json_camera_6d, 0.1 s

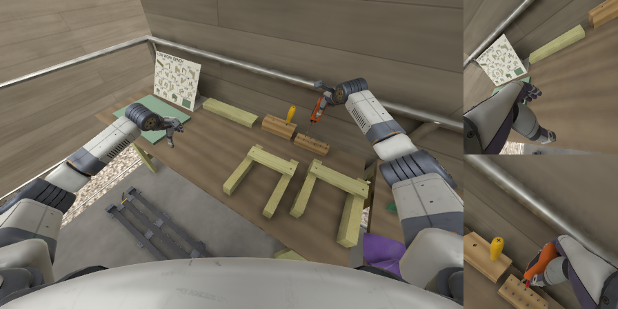R 421 -214 761, -10 49 87, 39 -78 49, 38, tips 12 16 128, 21 69 129, 2 68 125, -10 42 58, -22 41 53. L -255 -79 717, 0 62 79, -19 77 -60, 84, tips 15 2 125, 21 -96 126, 4 -96 125, -12 -97 122, -27 -96 107. Base. Head 0 52. Camera 684, 0 -62 -79
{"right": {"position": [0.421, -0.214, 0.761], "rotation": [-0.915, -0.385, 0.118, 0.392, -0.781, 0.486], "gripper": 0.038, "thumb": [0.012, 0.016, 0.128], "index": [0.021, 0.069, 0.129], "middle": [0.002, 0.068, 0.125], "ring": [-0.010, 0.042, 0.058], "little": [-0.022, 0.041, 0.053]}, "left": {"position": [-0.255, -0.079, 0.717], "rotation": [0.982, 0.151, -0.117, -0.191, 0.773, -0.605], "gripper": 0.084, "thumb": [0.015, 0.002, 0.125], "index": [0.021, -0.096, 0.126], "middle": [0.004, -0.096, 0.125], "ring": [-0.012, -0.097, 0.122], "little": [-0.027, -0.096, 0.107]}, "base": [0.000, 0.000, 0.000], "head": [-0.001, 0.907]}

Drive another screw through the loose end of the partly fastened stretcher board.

{"right": {"position": [0.422, -0.209, 0.768], "rotation": [-0.915, -0.385, 0.119, 0.392, -0.781, 0.487], "gripper": 0.023, "thumb": [0.012, 0.037, 0.126], "index": [0.021, 0.063, 0.128], "middle": [0.004, 0.053, 0.118], "ring": [-0.010, 0.042, 0.058], "little": [-0.022, 0.041, 0.053]}, "left": {"position": [-0.256, -0.079, 0.717], "rotation": [0.982, 0.151, -0.117, -0.191, 0.774, -0.604], "gripper": 0.084, "thumb": [0.016, 0.002, 0.125], "index": [0.021, -0.096, 0.126], "middle": [0.004, -0.096, 0.125], "ring": [-0.012, -0.096, 0.122], "little": [-0.028, -0.097, 0.106]}, "base": [0.000, 0.000, 0.000], "head": [-0.003, 0.907]}
